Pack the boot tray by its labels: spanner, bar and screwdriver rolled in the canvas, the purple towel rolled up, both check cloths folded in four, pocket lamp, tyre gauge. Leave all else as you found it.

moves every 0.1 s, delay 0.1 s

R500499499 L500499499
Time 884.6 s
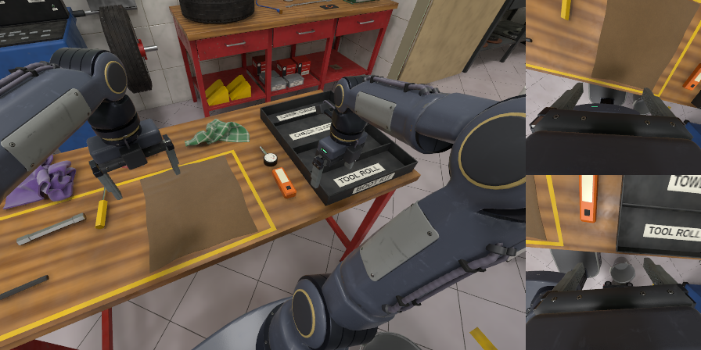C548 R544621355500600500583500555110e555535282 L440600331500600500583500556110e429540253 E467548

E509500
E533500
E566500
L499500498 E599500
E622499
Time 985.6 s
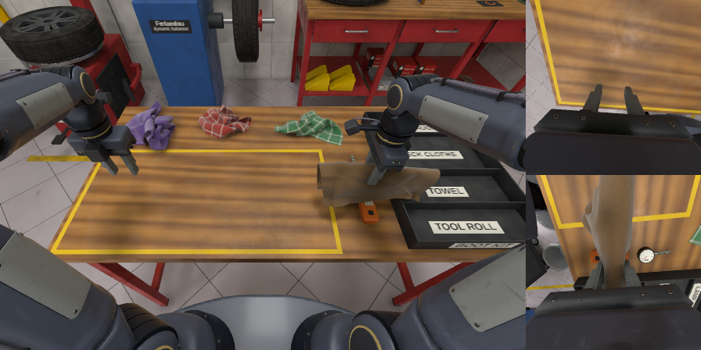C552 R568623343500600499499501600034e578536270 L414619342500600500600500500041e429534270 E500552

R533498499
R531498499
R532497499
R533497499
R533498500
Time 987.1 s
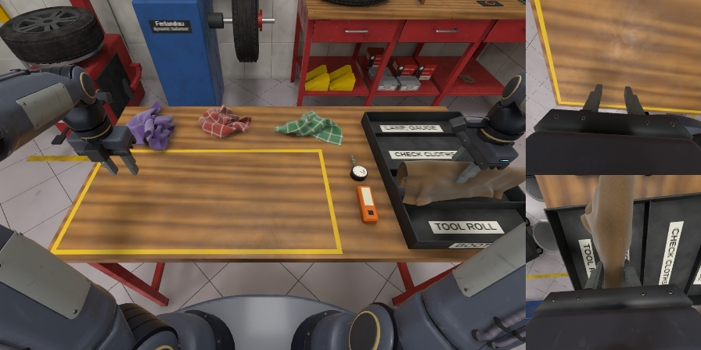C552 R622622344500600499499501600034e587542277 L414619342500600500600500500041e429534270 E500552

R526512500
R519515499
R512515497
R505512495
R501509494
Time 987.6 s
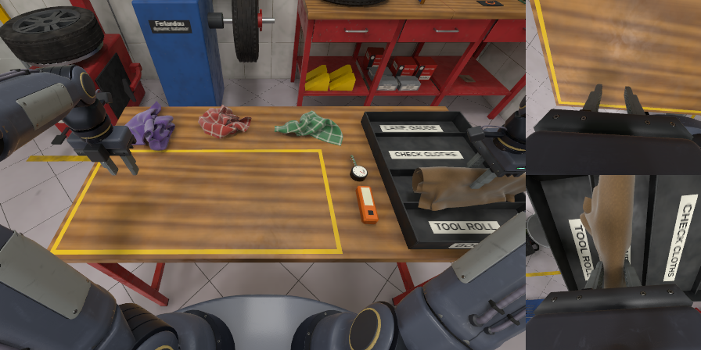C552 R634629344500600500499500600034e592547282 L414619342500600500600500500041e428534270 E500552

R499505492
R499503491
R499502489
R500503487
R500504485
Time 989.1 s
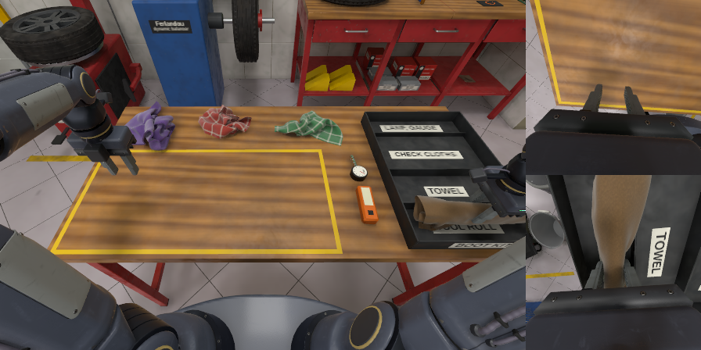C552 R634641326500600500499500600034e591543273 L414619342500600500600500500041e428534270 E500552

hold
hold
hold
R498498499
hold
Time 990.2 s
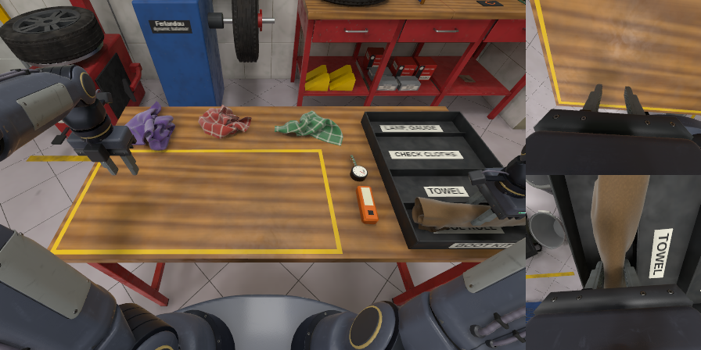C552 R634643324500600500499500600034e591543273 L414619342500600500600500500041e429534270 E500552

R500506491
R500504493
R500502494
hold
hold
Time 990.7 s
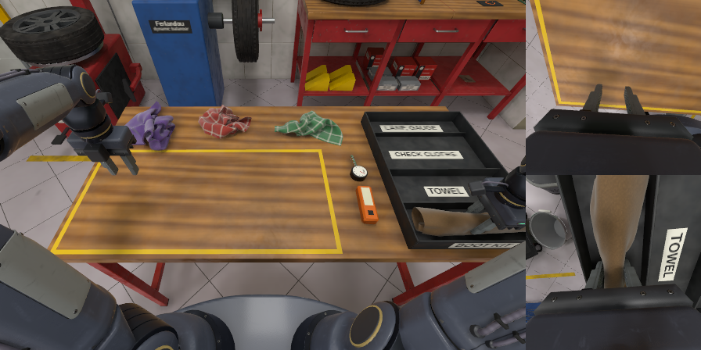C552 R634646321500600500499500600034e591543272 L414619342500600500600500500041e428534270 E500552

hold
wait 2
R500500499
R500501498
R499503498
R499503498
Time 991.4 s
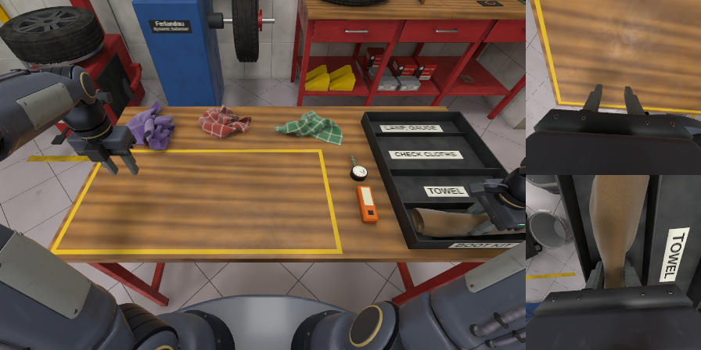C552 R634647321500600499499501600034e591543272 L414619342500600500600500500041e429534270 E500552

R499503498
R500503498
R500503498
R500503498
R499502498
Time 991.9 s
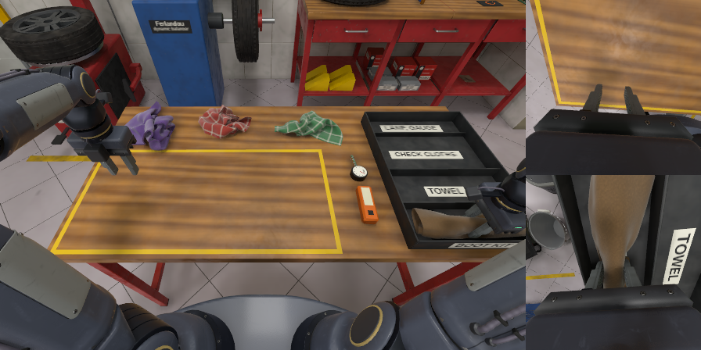C552 R634650320500600500499500600034e592544273 L414619342500600500600500500041e428534270 E500552

R499501499
hold
R500499499
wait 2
R500500500500500500514
R500500500500500500513
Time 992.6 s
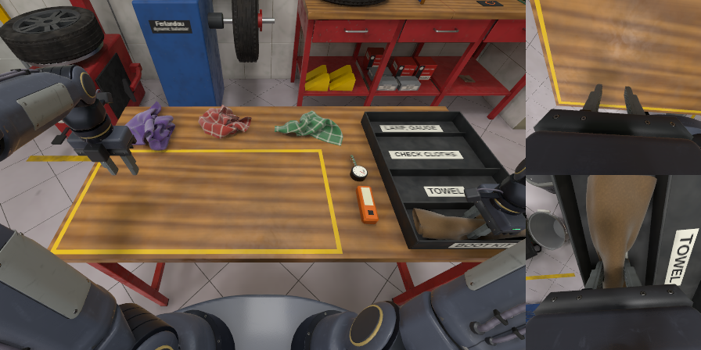C552 R634650320500600500499500600034e593544273 L414619342500600500600500500041e429534270 E500552

R500499501
R499498501501500500520
R499499501
R500500500500500500513
R499500501
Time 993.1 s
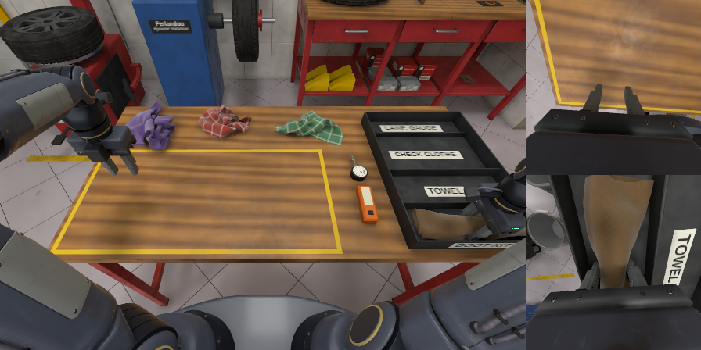C552 R634651321500600500499500600047e593545274 L414619342500600500600500500041e429534270 E500552

R499499501500500500511
hold
R500499500
hold
R499499500
hold
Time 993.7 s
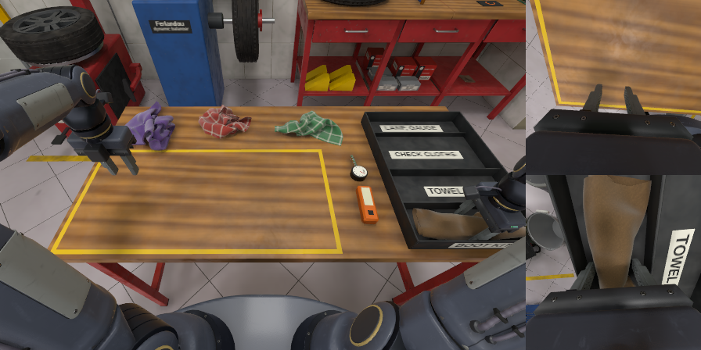C552 R634651322500600500499500600068e593545274 L414619342500600500600500500041e429534270 E500552

hold
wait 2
R500492499
R499484499
R499476499
R498471500
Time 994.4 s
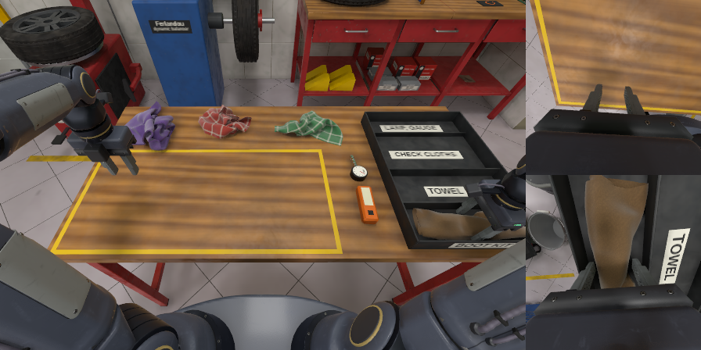C552 R634647322500600500500500600068e592544273 L414619342500600500600500500041e429534270 E500552

R495471501
R492472502500501500495
R488477503500505500500
R482479504500509500491
R477483505500511500500
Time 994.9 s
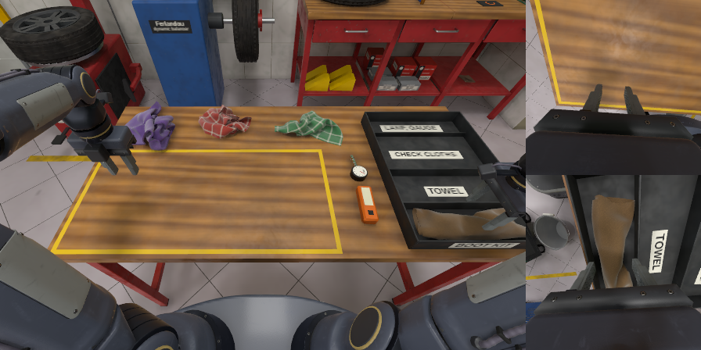C552 R632634323500600500501500600068e587540267 L414619342500600500600500500041e429534270 E500552

R473485506500511500490
R472486506500511500500
R472487506500511500496
R473487506500511500500
R472487506500511501495
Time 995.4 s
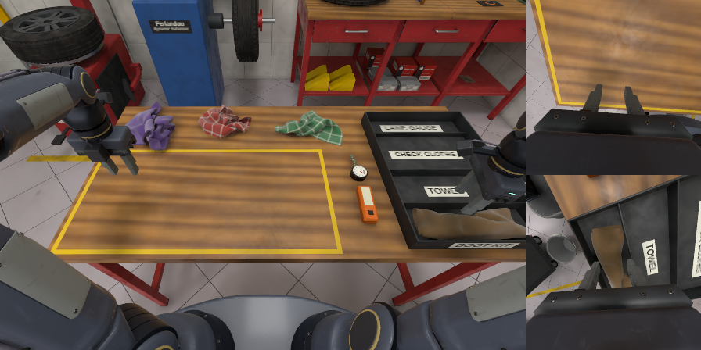C552 R617625326501600500524500597050e583537262 L414619342500600500600500500041e429534270 E500552

R471486506500511501500
R471486506500511500497
R474487506500510500500
R478489504500508500500
R484492503500506500500
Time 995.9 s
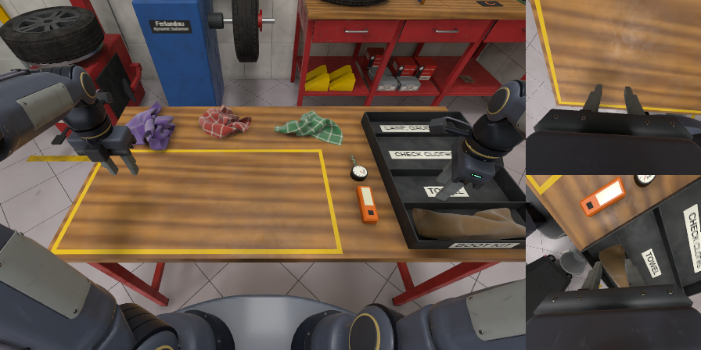C552 R601617330500600500543500590042e580535258 L414619342500600500600500500041e429534270 E500552

R489494502500505501500
hold
R498499500500500500503
R499500499500500500500
hold
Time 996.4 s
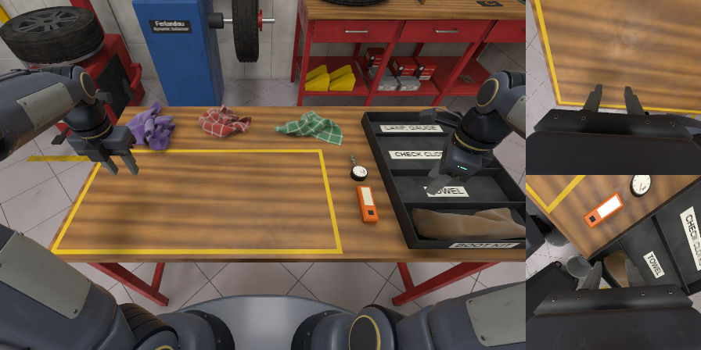C552 R596615331500600500550500587042e580535258 L414619342500600500600500500041e429534270 E500552

R501499499500500500495
hold
hold
R499500499500500500505
hold
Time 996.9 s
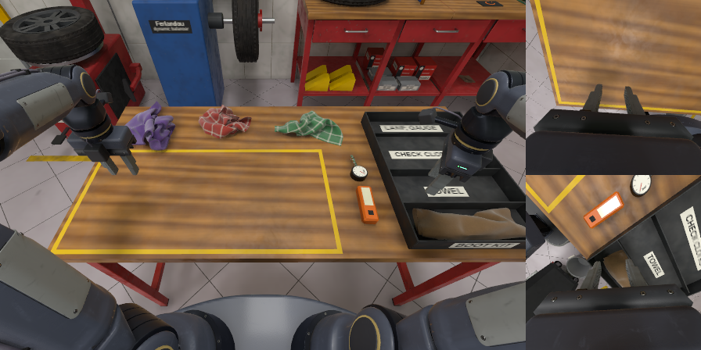C552 R596615331500600500550500587045e580535258 L414619342500600500600500500041e429534270 E500552

hold
R500499499 L495500508e506501511
L491501518501501500503e509503521
L487501527502502500500
L482501531502503500500
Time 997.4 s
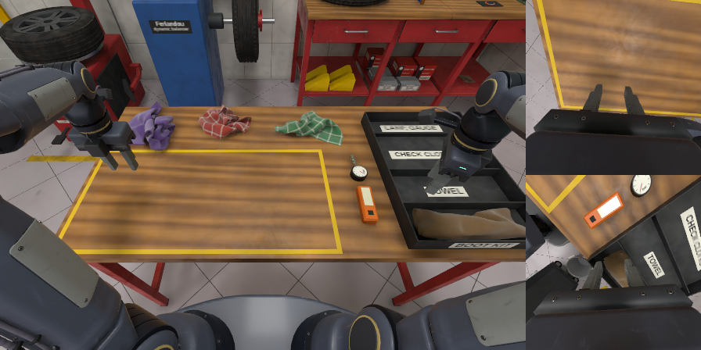C552 R596615331500600500550500587040e580535258 L412620348500600501600500499041e431535275 E500552

L481501533503503500500
L481501534503503501503
L481501535503503501495
L481501535503503500494
L480500536503503500500
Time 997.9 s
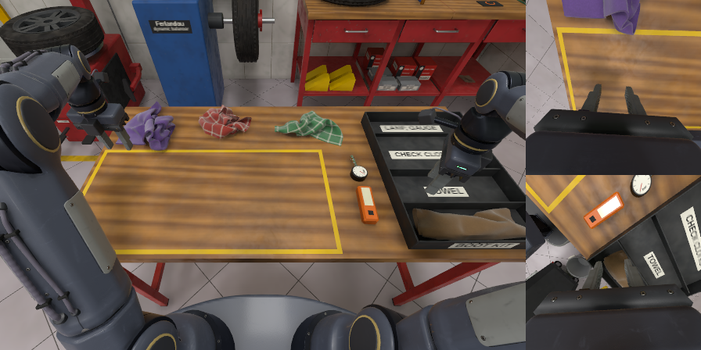C552 R596615331500600500550500587040e580535258 L401620367500600505600500494044e431542292 E500552

L481499536503503500495
L482499535503503501500
L482499534503503501500
L482499534503503500500
L482500534503502500500
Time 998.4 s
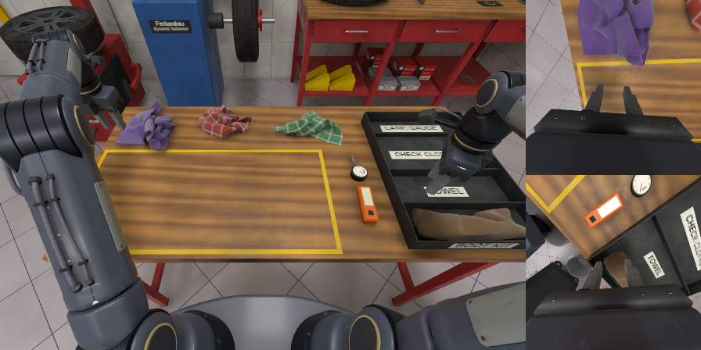C552 R596615331500600500550500587040e580535257 L391620387500600509599501488036e426557310 E500552

L486500527503502500500
L490500520
L494499512502501501500
L497501504e493524508
L500498500
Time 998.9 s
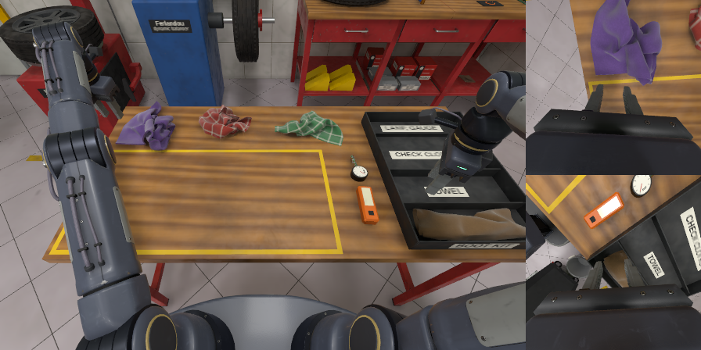C552 R596615331500600500550500587040e580535257 L385621399500599512599502485036e417583323 E500552

hold
hold
L500501498500504501500e503492498
L499503498500509502500e505487497
L498504499500513504500
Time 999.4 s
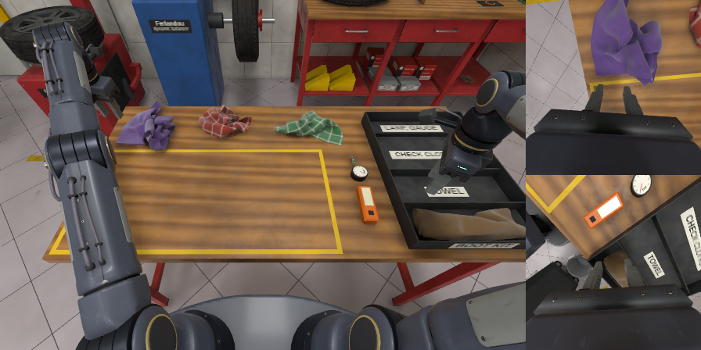C552 R596615331500600500550500587040e580535257 L384621399500599513598503480036e417584323 E500552

L497505500500516505500
L497506499500518506500
L497506499500517506500
L497505499500518506500
L497506499500518505500
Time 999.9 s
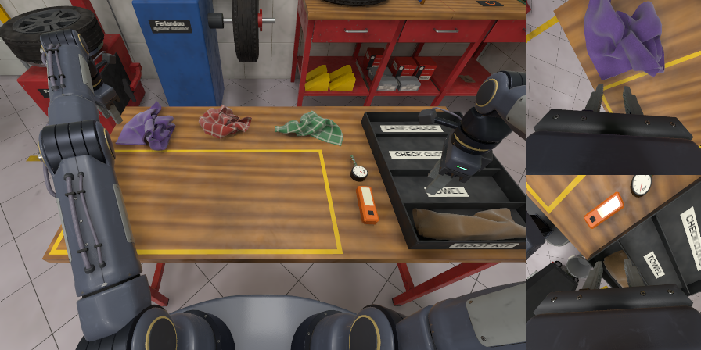C552 R596615331500600500550500587040e580535257 L383625399494599513586512451036e420577322 E500552

L497505500500517505500
L497505500500517506500
L497506500500517506500
L497505500500517505500
L497505500500518505500
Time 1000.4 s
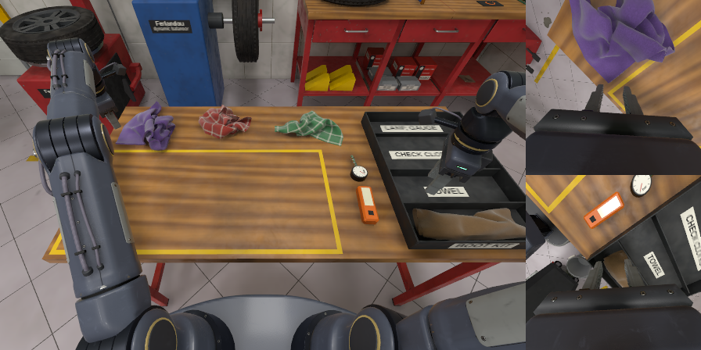C552 R596615331500600500550500587040e580535257 L381628400489598516563519425036e421573320 E500552

L497506500500518506500
L497506500500517506500
L498505501500517505500
L497505500500518505500
L497505500500517505500
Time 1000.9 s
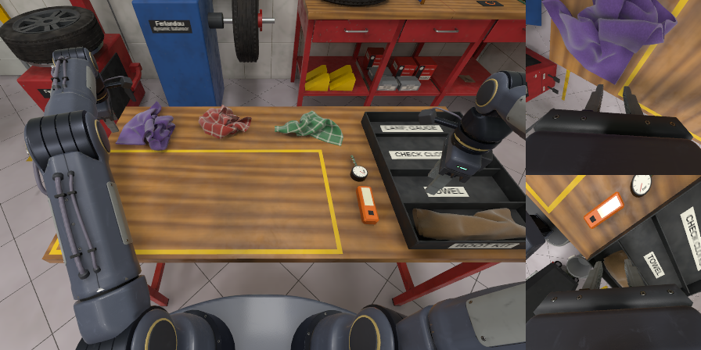C552 R596615331500600500550500587040e580535257 L379632401485597520532524408036e422570318 E500552

L497505500500517506500
L497506500500517506500
L497506501499518505500
L496507501498517505500
L497508502497517505500
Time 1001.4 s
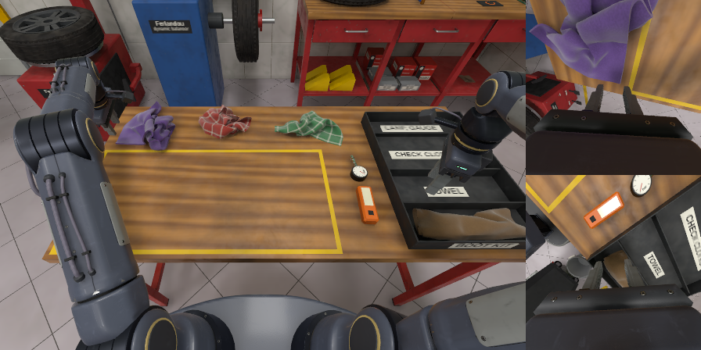C552 R596615331500600500550500587040e580535257 L377636402482595524497524403036e421568317 E500552

L498509502496517505500
L497509503496517505500
L497509504496517505500
L497508503496517505500
L497508503496517506500
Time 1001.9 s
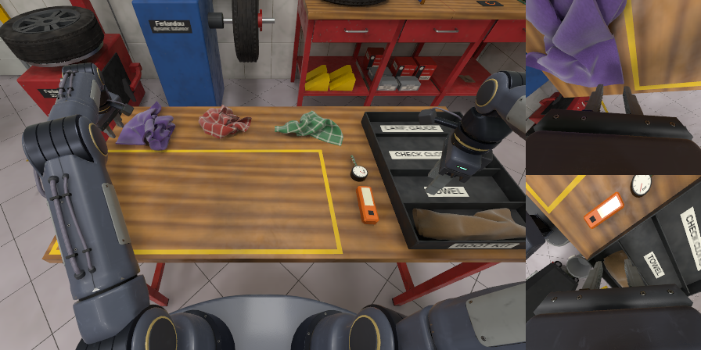C552 R596615331500600500550500587040e580535257 L376641404481596523464515408036e419573319 E500552

L497508503496517506500
L497508503496517505500
L498508502496515504500
L498507502497513504500
L499505501498510503500
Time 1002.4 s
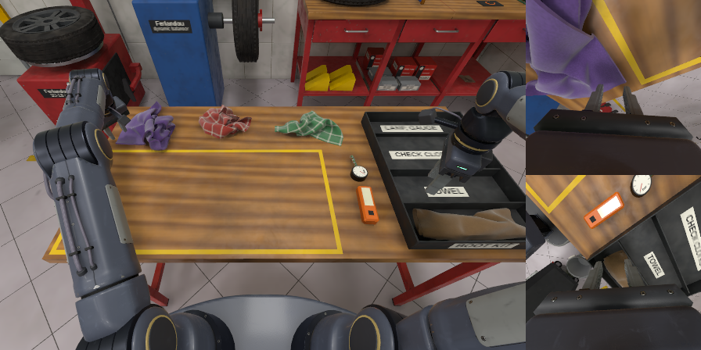C552 R596615331500600500550500587040e580535257 L374646406479595521436503423036e418579321 E500552

L500503501499507502500
hold
hold
L500499499500500500500
hold
hold
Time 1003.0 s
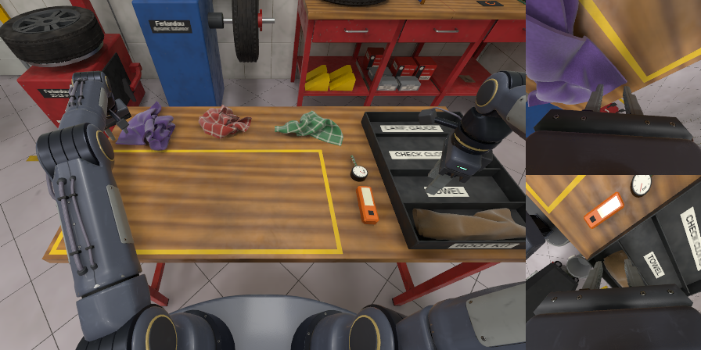C552 R596615331500600500550500587040e580535257 L374647406478595522430500429036e417580322 E500552

L500503499
L500507499
L500510499
L501509499
L501506499
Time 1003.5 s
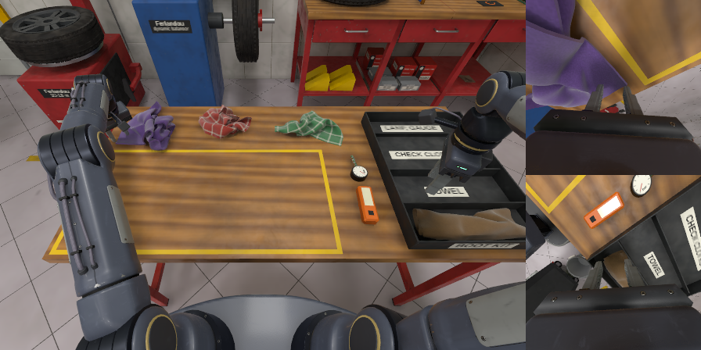C552 R596615331500600500550500587040e580535257 L374650406478595522430500429036e417581322 E500552

L500504499
L500503499
L500503498500500500497
L500502498500500500496
L500502498500500500509
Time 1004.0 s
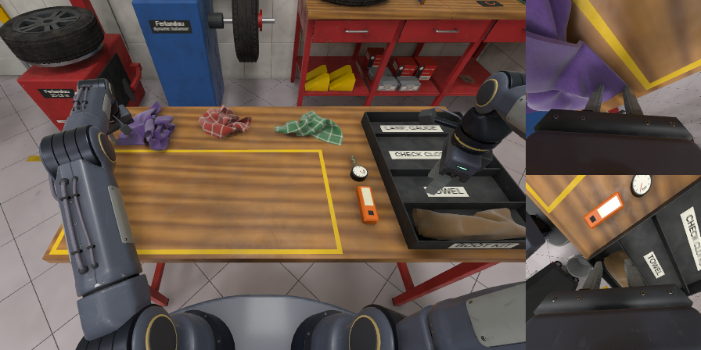C552 R596615331500600500550500587040e580535257 L374653407478595522430500429036e417582323 E500552

hold
hold
hold
hold
hold
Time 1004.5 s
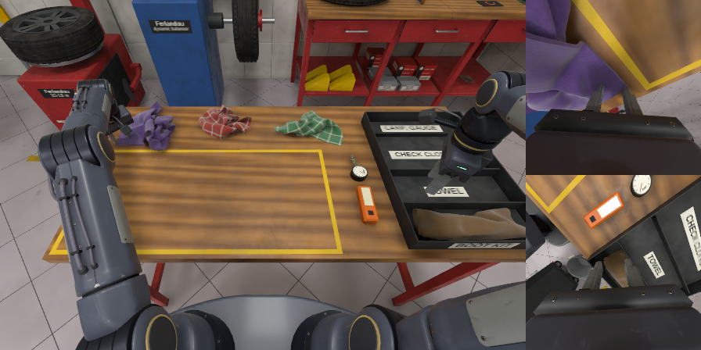C552 R596615331500600500550500587040e580535258 L374653406478595522430500429035e417582322 E500552

hold
L500502499499500500493
hold
L500502499
hold
hold
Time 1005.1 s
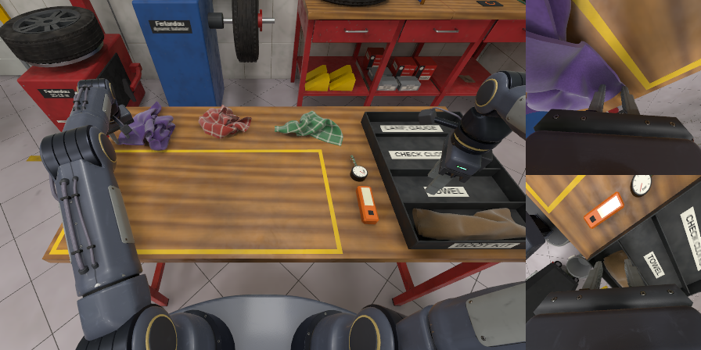C552 R596615331500600500550500587040e580535258 L374653407478595522430500429028e417582323 E500552

hold
L500502499500500500495
L501502499
hold
hold
L501502499500500500495
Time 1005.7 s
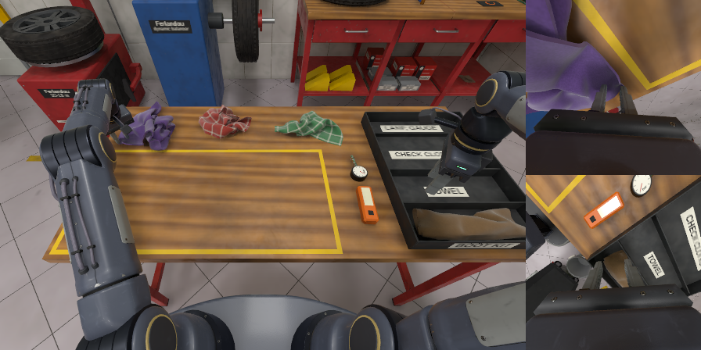C552 R596615331500600500550500587040e580535258 L374653407478595522430500429023e417582323 E500552

hold
hold
L501502499499500500495
hold
L501502499
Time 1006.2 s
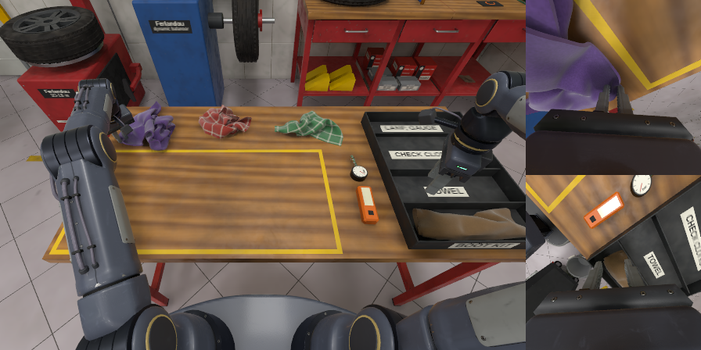C552 R596615331500600500550500587040e580535258 L374653407478595522430500429013e417582323 E500552

hold
L501502499500500500496
hold
hold
L501502499
L501502499500500499497
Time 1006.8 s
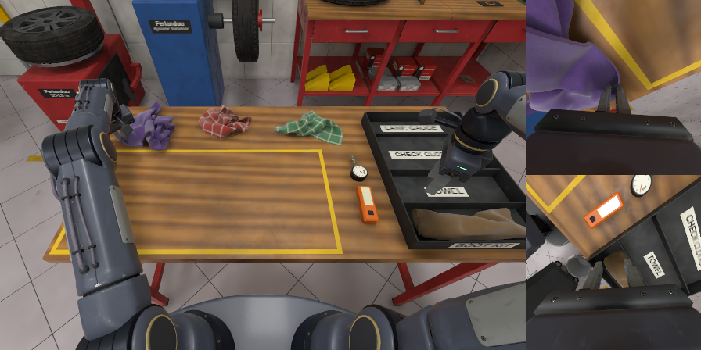C552 R596615331500600500550500587040e580535258 L374653407478595522430500429009e417582323 E500552

hold
hold
hold
L501502500
L501501500499500500490
hold
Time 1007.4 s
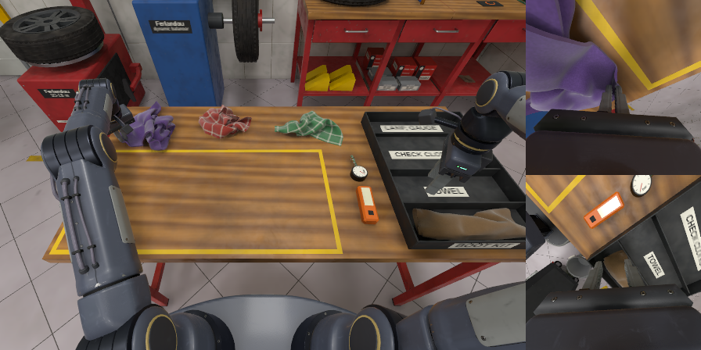C552 R596615331500600500550500587040e580535258 L374653407478595522430500429005e417583323 E500552

L500501499500500500500
hold
hold
hold
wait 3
L500493495
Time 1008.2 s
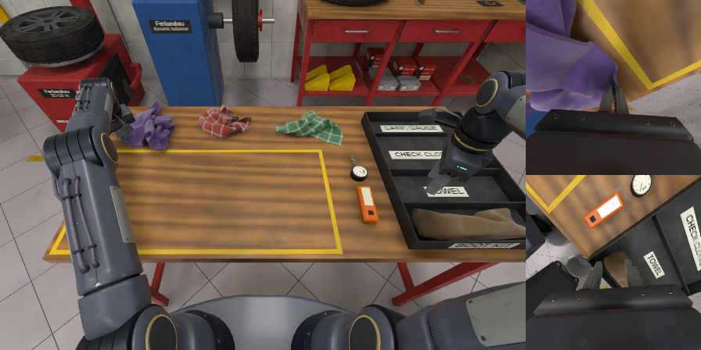C552 R596615331500600500550500587040e580535257 L375652407478595521430500429004e417583323 E500552

L499484491
L498474486
L499468482
L500466481e505472485
L502466481
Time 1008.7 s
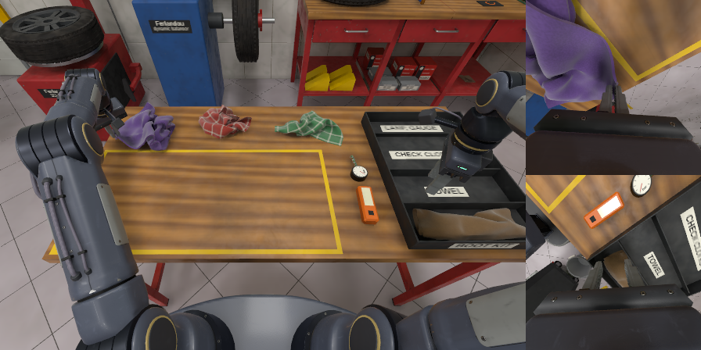C552 R596615331500600500550500587040e580535257 L374641401478595522430500429004e417573318 E500552

L504468480501499499500
L506469480502499499500
L508469481502499499500
L510469481502498499500
L510469480503498499500
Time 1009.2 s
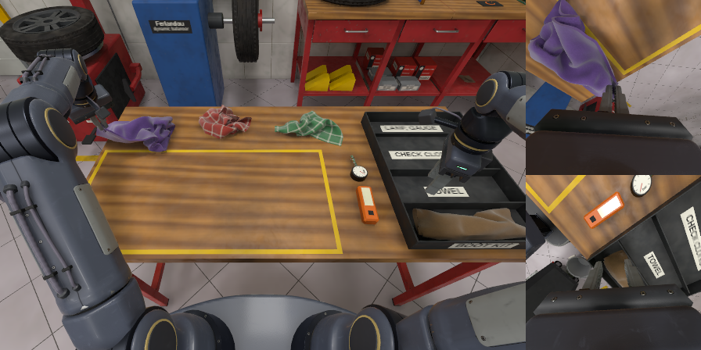C552 R596615331500600500550500587040e580535257 L377624391479595524431503428004e420557307 E500552

L511469480503499498500
L510469480503499498500
L509469480503498499500
L509469480502498499500
L509468481502499498500
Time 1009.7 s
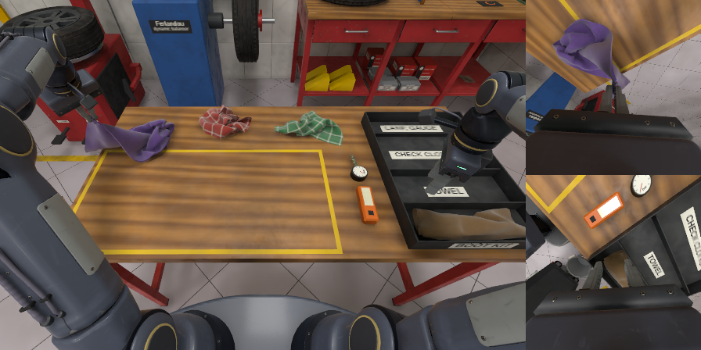C552 R596615331500600500550500587040e580535258 L383607380480594529433509426004e422544292 E500552

L509469483503499498500
L510472485502498497500
L513475486501499492500
L516477488500500486500
L517479489499501483500
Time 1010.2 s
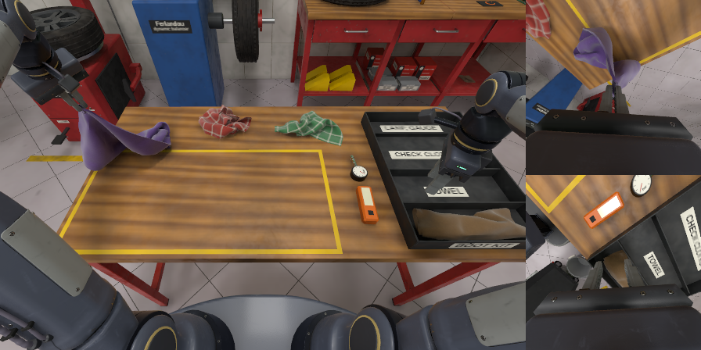C552 R596615331500600500550500587040e580535258 L389591372488594532436518425004e423539280 E500552

L518480491499501483500
L518480492500501484500
L518480491500501484500
L518481491500501483500
L518481491499501483500
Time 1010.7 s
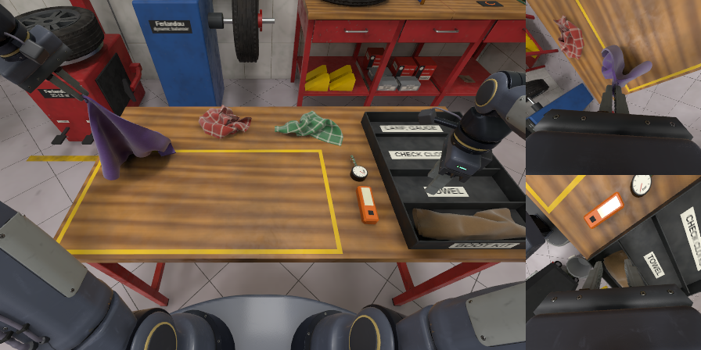C552 R596615331500600500550500587040e580535258 L398582368515594531442534426004e420539279 E500552

L518480491499501483500
L517479491500501484500
L517478491500500484500
L517479491499500483500
L517479491499501483500
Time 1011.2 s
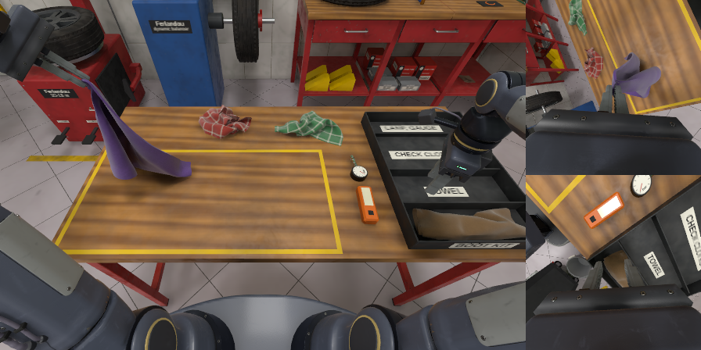C552 R596615331500600500550500587040e580535258 L408571364544585530454549426004e417540279 E500552

L517479492499501484500
L517478492500501484500
L518478492500501483500
L521479492500501484500
L524482492499500486500
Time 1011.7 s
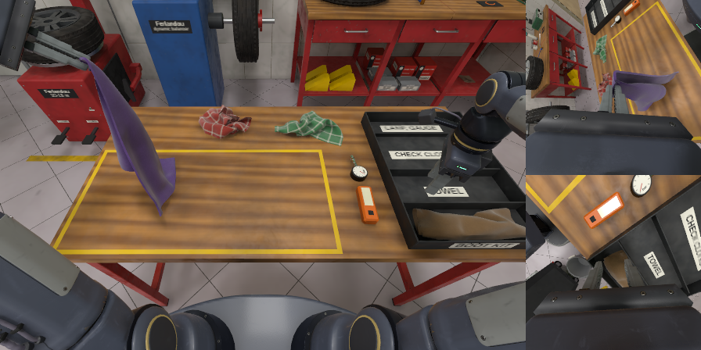C552 R596615331500600500550500587040e580535258 L418558359570566528472561426004e415541278 E500552

L528484492500500492500
L531487492
L533489493
L536489494
L537490493
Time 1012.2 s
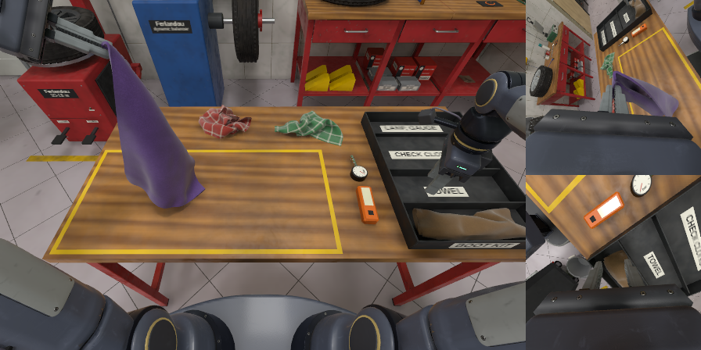C552 R596615331500600500550500587040e580535258 L435551356576559527478563426004e418538270 E500552

L535490493
L535490493
L536490494500500499500
L536490494
L535490494
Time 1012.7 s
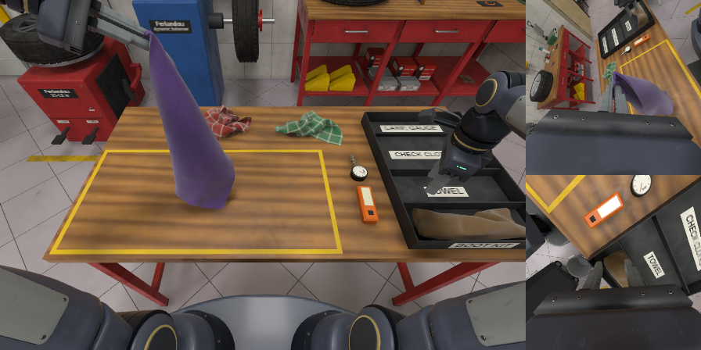C552 R596615331500600500550500587040e580535258 L455546353577558527478563426004e420535263 E500552

L531491494
L527492495
L515495497
hold
hold
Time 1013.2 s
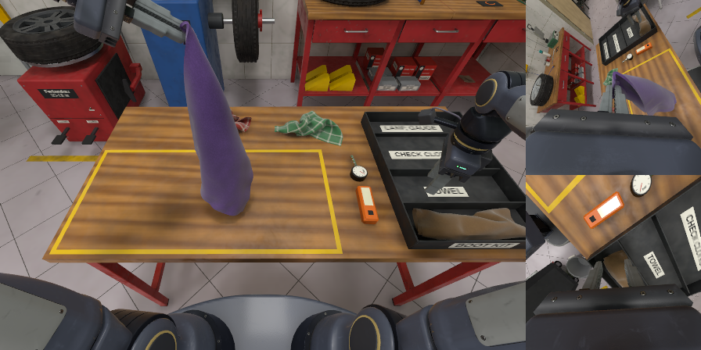C552 R596615331500600500550500587040e580535258 L468542351576558527478563426004e421535261 E500552

hold
hold
hold
L498500498
hold
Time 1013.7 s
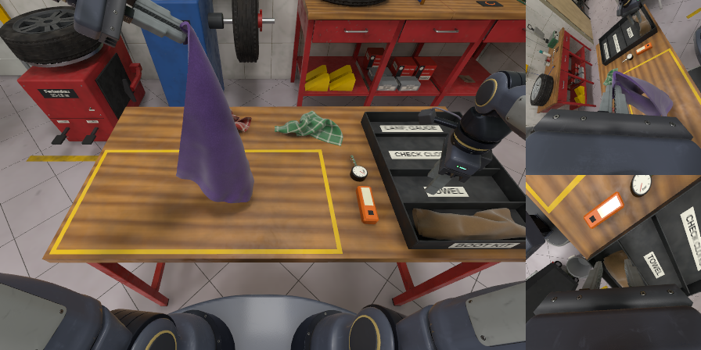C552 R596615331500600500550500587040e580535258 L468542351577558527478563426004e421535261 E500552

hold
hold
hold
L506498498
L510496498
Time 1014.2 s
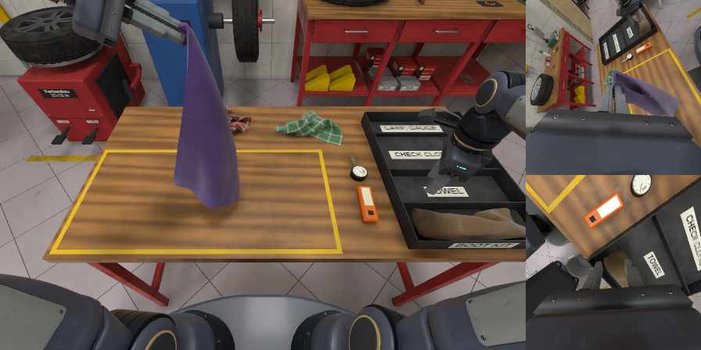C552 R596615331500600500550500587040e580535258 L468543351577558527478563426004e421535261 E500552

L508497498
hold
hold
hold
hold
